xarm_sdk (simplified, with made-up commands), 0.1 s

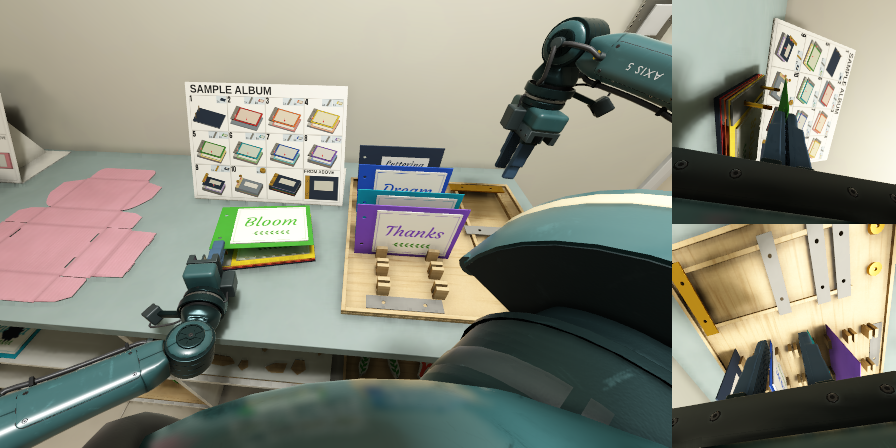R 276 -599 191, 1 8 -100, -73 68 5, 33. L 525 -67 71, 88 -46 -9, 5 -11 99, 1. Base. Head -36 44. Camera 96 -48 486, 58 -42 -69, -59 -81 0
right.set_servo_cartesian([275.6, -598.9, 191.2, 177.2, 3.8, -133.0])
right.set_gripper_position(257)
left.set_servo_cartesian([524.6, -67.4, 70.9, 95.5, -4.4, 61.9])
left.set_gripper_position(9)
base.move(0.0, 0.0, 0.0)
head.move(-35.9, 44.0)

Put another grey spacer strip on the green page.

right.set_servo_cartesian([250.1, -618.4, 153.4, 179.8, 0.4, -130.6])
right.set_gripper_position(296)
left.set_servo_cartesian([524.5, -67.3, 71.3, 95.4, -4.4, 61.9])
left.set_gripper_position(0)
base.move(-0.2, -0.1, 0.0)
